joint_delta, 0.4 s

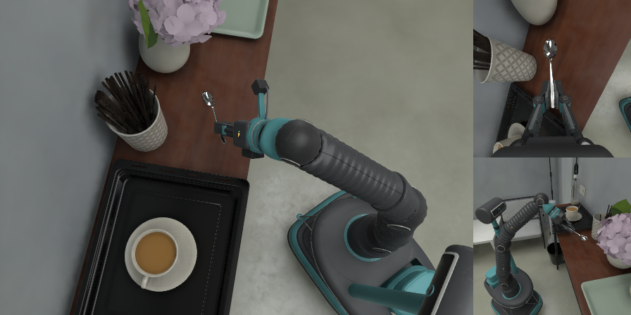R joints -40 10 44 -12 84 64, 512 313 1099, 64 26 -72, -27 -81 -53, 7. Torso joints 145. Camera 256 455 1909, 22 -15 -96, -57 -82 0

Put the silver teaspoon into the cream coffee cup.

R489493506567457607493
